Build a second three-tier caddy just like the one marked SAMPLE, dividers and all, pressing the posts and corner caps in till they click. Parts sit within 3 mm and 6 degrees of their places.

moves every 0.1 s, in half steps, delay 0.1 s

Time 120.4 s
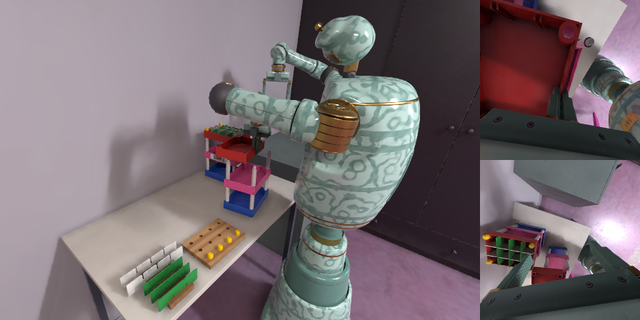C525 R547555563500600499599500488110e616524569 L520602487501600499590499457003e489532424

L502498499
L506498498
L509498496
L511498495
L511498495
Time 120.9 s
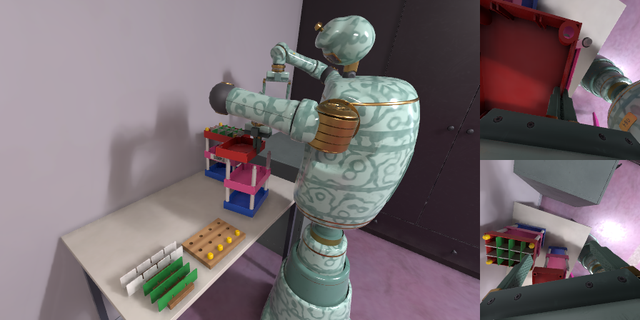C525 R547555563500600499599500488110e616524569 L521602487500600499590499457003e489532425

L511498495
L511498495502500499500
L512498496
L511500495
L511500495501500502500
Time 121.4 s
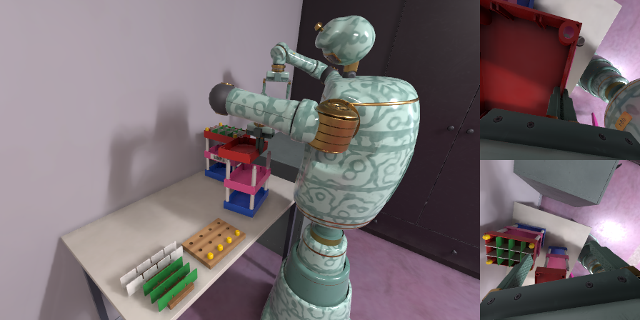C525 R547555563500600499599500488110e616524569 L524602486501600499590498457003e489533425

L511498495
L511498495
L511498495
L512498496
L512498496503500500500
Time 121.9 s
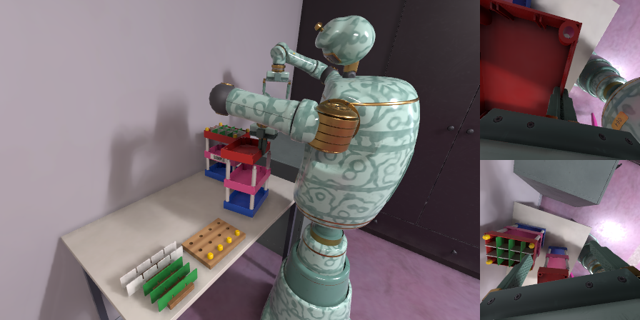C525 R547555563500600499599500488110e616524569 L527602485501600500590499457003e490533425

L511498495
L511498495
L511498495
L511498495
L506502498
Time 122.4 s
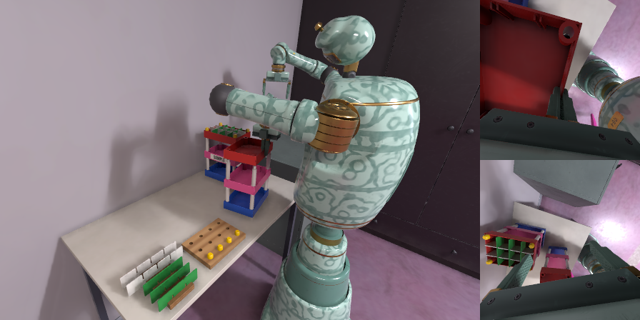C525 R547555563500600499599500488110e616524569 L530602483501600501590499457003e490533425

L502508499
L500512500
L500510500
L500510500
L500510500
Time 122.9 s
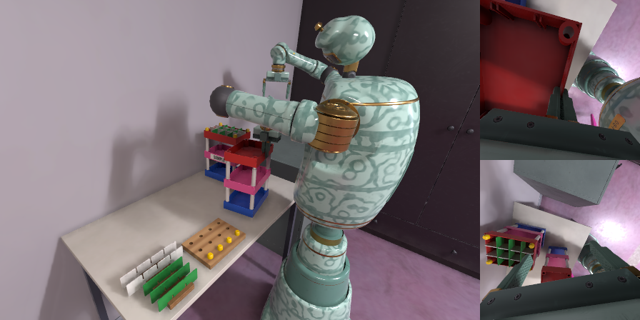C525 R547555563500600499599500488110e616524569 L530605483501600500590499457003e490535425

L500510500
L500508500
hold
L499502498
hold
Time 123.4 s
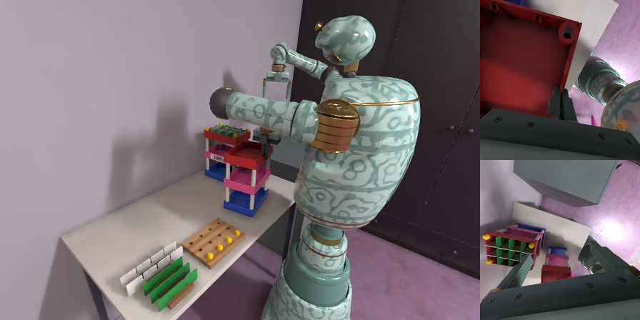C525 R547555563500600499599500488110e616524569 L530607483501600501590500457003e490536425

hold
L500502500497500500517
hold
hold
hold
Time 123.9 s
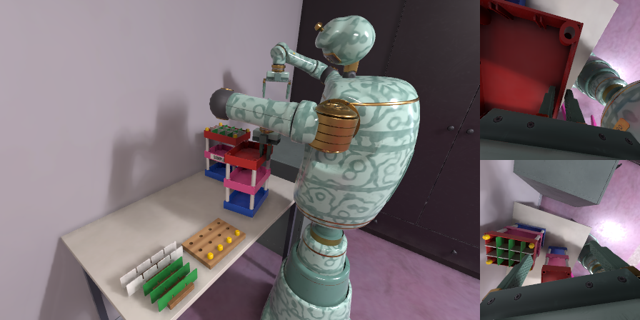C525 R547555563500600499599499488110e616524569 L530607484502600501590499457020e490537425

L500496497
L500482497
L502464499
L498452497
L491450491
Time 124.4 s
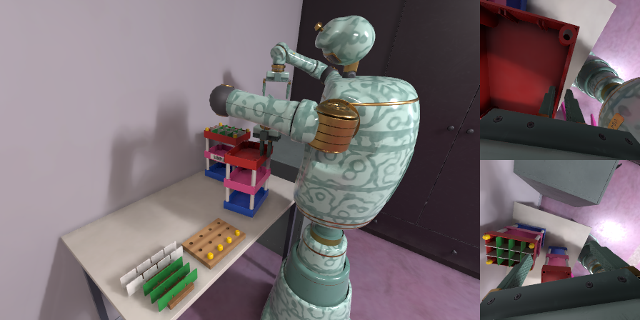C525 R547555563500600499599500488110e616524569 L530602483501600501590499457020e490534425

L473454475
L454462457500502500500
L439476438
L429488428498504501500
L425500426498504501500
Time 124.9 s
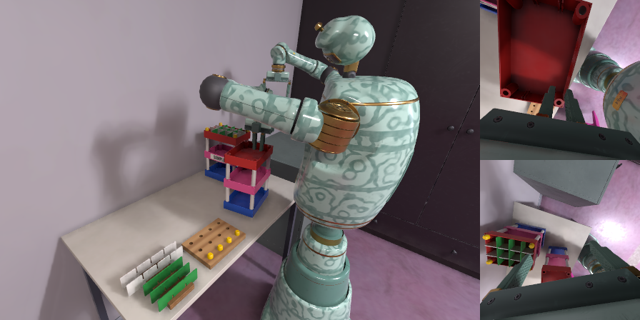C525 R547555563500600499599500488110e616524569 L517592471501600501589499455020e483526408

L425510426497504500500
L424522424497504500500
L424530424498504501500
L427536425498506501500
L428540426
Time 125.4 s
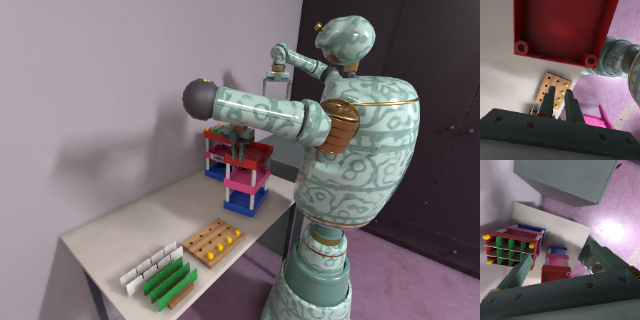C525 R547555563500600499599500488110e616524569 L498597452501600500588499452020e479527387

L429544428500504500500
L428546426500506500500
L428546431498506501500
L432546433498504501500
L432548433498504501500
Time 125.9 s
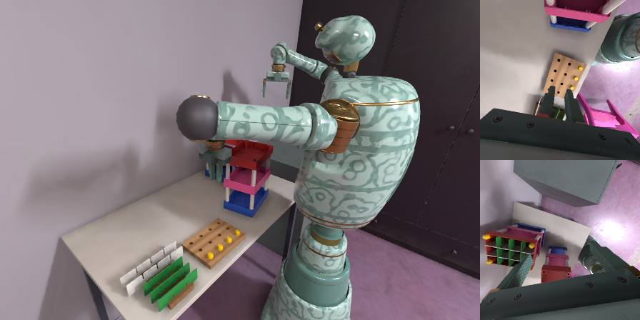C525 R547555563500600499599500488110e616524569 L479610433502600500585499448020e480532366

L431548434500504503500
L431548434500504503500
L430550432498504501500
L431552431498504501500
L431552431501504502500
